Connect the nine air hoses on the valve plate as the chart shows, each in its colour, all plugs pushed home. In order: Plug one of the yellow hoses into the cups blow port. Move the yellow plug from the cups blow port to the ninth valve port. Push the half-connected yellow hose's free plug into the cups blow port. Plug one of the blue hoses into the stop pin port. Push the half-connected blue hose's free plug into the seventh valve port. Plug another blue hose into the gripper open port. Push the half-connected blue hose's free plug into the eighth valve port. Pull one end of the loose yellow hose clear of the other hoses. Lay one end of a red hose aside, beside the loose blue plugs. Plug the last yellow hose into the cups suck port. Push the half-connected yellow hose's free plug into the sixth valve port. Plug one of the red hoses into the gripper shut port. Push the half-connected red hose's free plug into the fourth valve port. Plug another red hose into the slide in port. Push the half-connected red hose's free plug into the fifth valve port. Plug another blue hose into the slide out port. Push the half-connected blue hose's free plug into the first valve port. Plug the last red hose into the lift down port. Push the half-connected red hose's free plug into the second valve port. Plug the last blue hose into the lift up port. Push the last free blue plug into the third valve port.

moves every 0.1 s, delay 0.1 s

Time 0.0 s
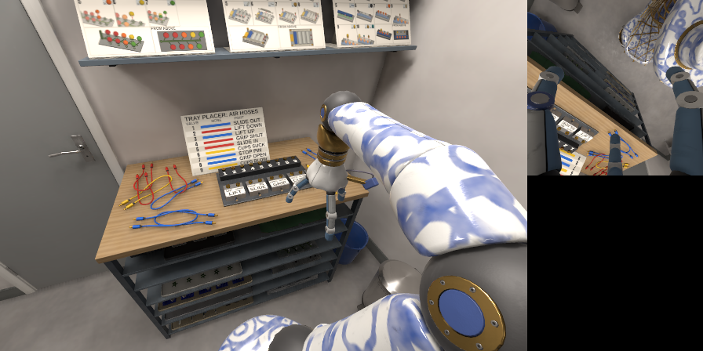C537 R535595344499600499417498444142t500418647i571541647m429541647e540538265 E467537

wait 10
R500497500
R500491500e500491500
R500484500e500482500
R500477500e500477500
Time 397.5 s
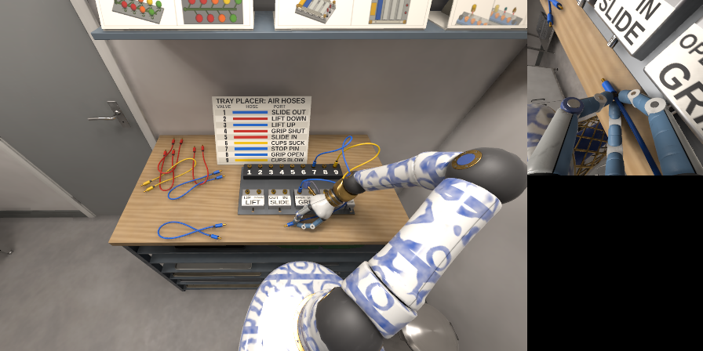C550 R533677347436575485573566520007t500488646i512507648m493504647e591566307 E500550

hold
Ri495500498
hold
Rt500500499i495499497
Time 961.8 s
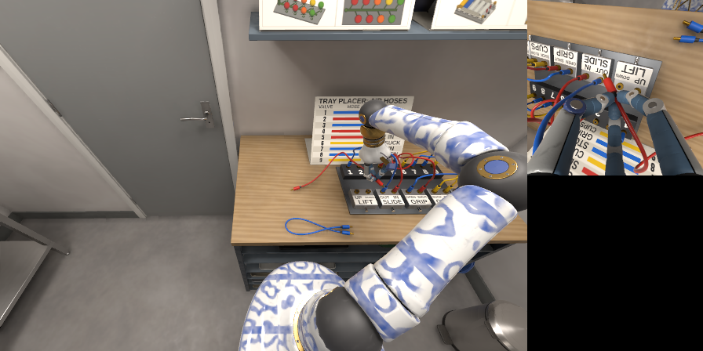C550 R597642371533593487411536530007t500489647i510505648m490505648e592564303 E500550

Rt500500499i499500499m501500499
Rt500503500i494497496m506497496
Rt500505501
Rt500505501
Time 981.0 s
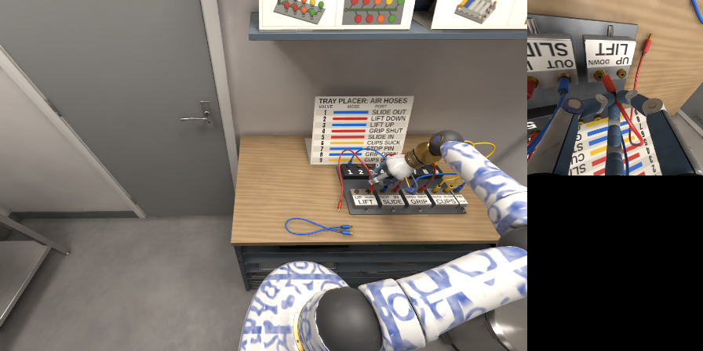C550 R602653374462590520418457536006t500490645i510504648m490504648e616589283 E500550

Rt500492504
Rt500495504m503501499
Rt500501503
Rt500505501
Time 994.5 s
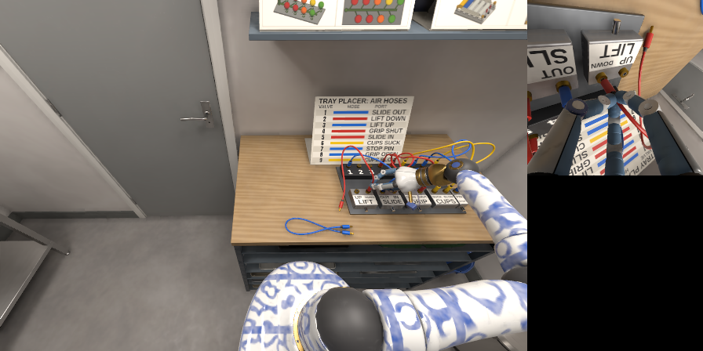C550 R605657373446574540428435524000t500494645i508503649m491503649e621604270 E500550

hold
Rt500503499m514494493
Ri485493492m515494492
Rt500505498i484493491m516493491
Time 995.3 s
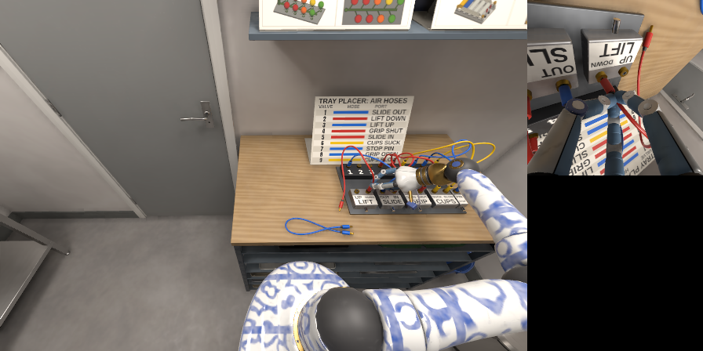C550 R605657373446574540428435524000t500494645i508503649m491502649e621603270 E500550

R501505500
R501506500
R500507500
R500507500499500500500
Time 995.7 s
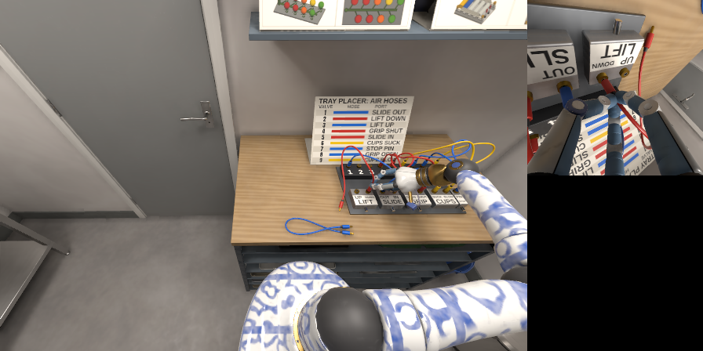C550 R605658373446574540428435523000t500495645i508504649m491504649e621604271 E500550

R500507500
hold
hold
hold
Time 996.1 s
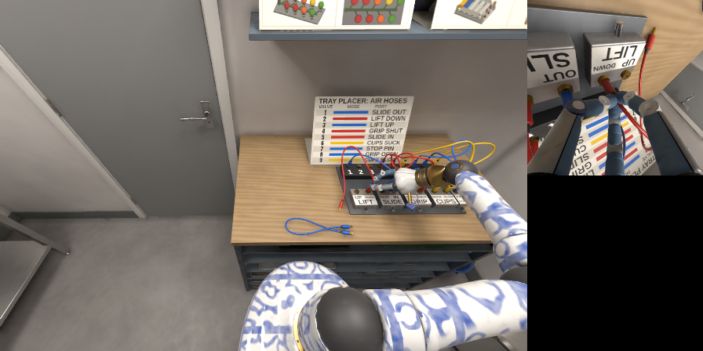C550 R605659373446574540428435524000t500495645i508504649m491504649e621604271 E500550

hold
R500502500t500500499i489494493m512494493
R501500500t500494501i497498496m504499496
R501499500t500487502i506504497m495504497
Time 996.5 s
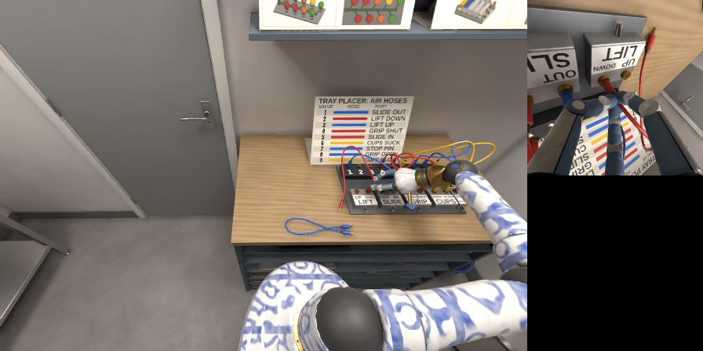C550 R605658373446574540428435524000t500494644i508504649m491504649e621604271 E500550

R500499500t500485502i510507498m491507498
Ri510507499m490508499
Ri507505500m491507500
Ri503502500m493505499
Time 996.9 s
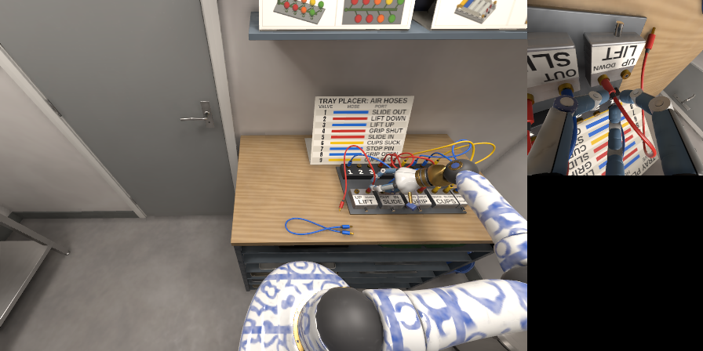C550 R605658373446574539428435524024t500480646i517510646m483510646e621604270 E500550

hold
R500498500m498501500
R500488500
R500475501
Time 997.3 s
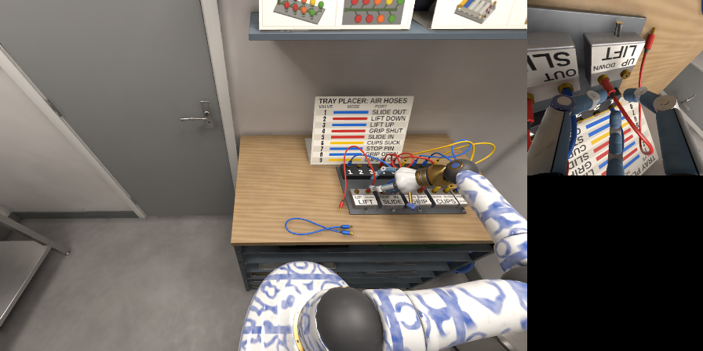C550 R605657373446575539428435524029t500479646i519511646m479513646e621602270 E500550

R499468500m501499501
R499468499501500501500m502498501
R500479498
Rm503498500
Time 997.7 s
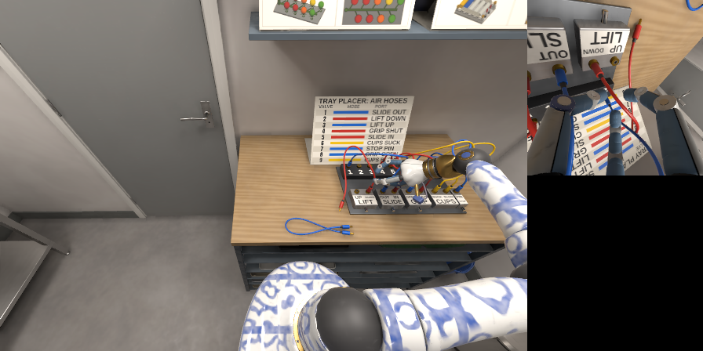C550 R605645372446574540428435524028t500479646i519511646m479512647e620596270 E500550

R500499500
hold
R500499499499501499500t500498500i501500500m499500500
R499497489492505495500e497484496
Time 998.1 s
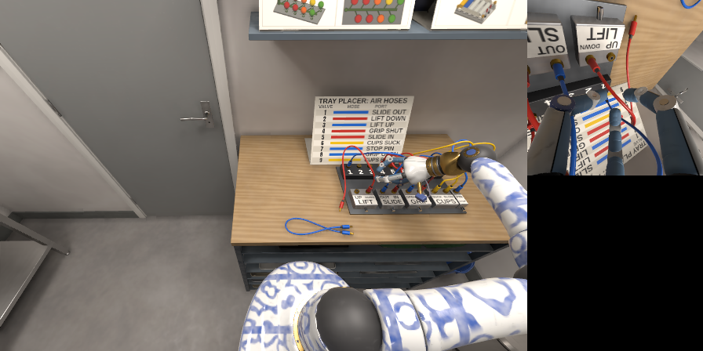C550 R605644372446574540428434524026t500479646i519511646m482511647e620596269 E500550

R496493477483509491500m498501500e491464494
R492493474480513489500e485452495
R488496477480516490500
R484498483482519491500
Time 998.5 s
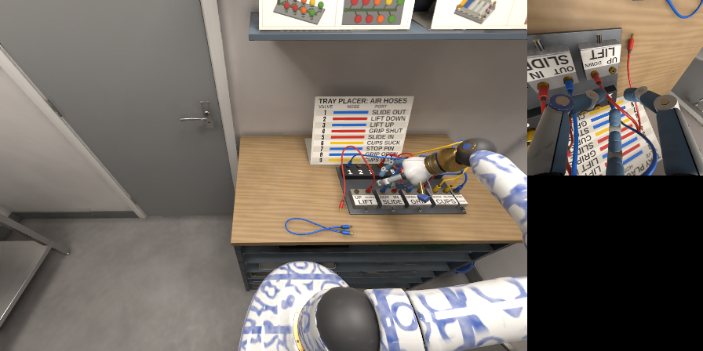C550 R603642364461587529427452548029t500477646i519511646m480511647e614579267 E500550

R481499488484521492500
R479500491487522492500
R478501493488523492500
R478503496489524493500
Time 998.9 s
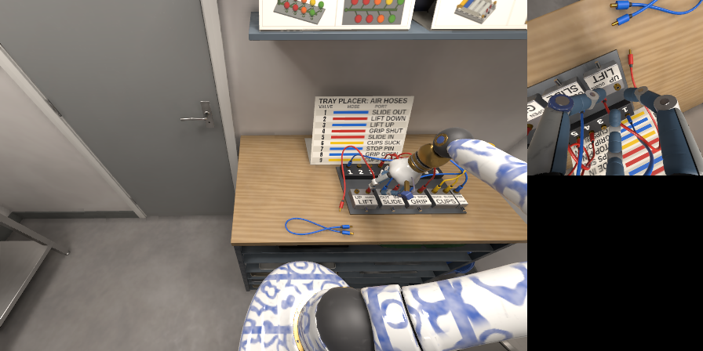C550 R595642359479596518442473577030t500477646i519511646m480511647e603561271 E500550

R478506499491525493500e474475520
R478510504492525494500
R477512509492526495500
R478517517493526496500
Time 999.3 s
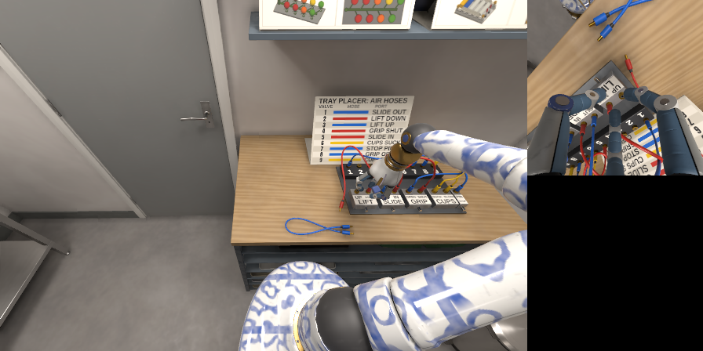C550 R586646360494599510473489596030t500477646i519511646m480511647e593553282 E500550

R480522523494526497500
R484522523495522499500
R488517518497516499500
R494510509499509499500
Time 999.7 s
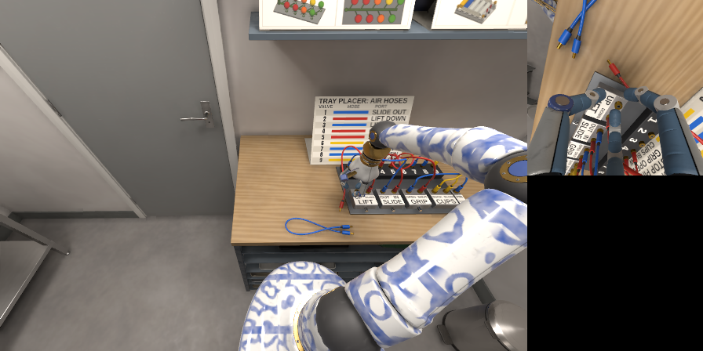C550 R578655369499600502506498600030t500477646i519511646m480511647e588556297 E500550

R498503503
hold
R500500500
Rt500489500i495498500m505497500
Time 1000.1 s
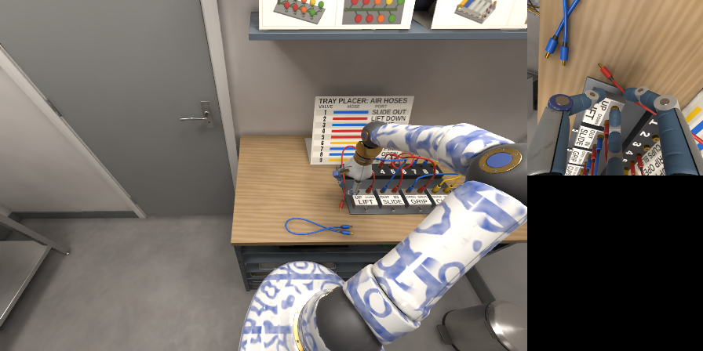C550 R577656371500600502512498599030t500477646i519511646m480511647e588556299 E500550

Rt500487500
Ri496498500
hold
hold
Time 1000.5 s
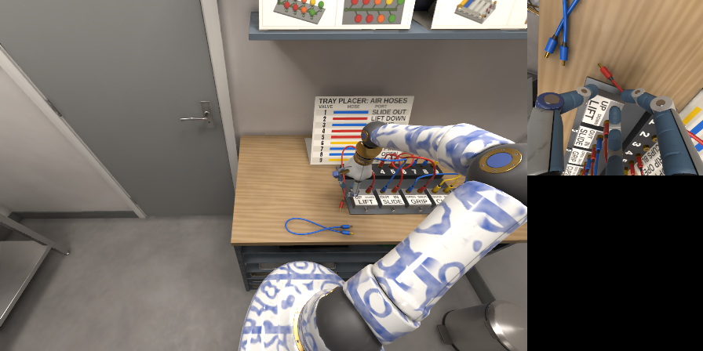C550 R577656371500600502511498599031t500464646i515509646m485509647e588556299 E500550

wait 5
R498503501496507496500e495503512
R496506502492514491500
R495508504490517489500
R495508503491517488500
